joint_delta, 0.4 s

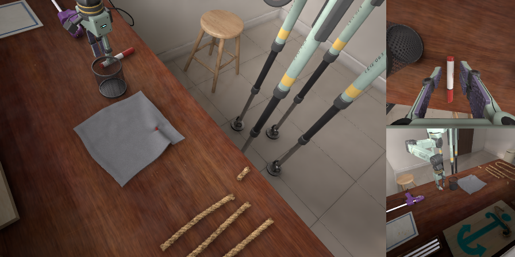R joints 19 101 -94 88 -79 86 12, 738 237 796, 0 0 -100, 83 -56 0, 39. Torso joints 577. Camera 409 791 1312, 0 -54 -84, -98 -16 10

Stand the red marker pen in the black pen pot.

R505489489510487482513497
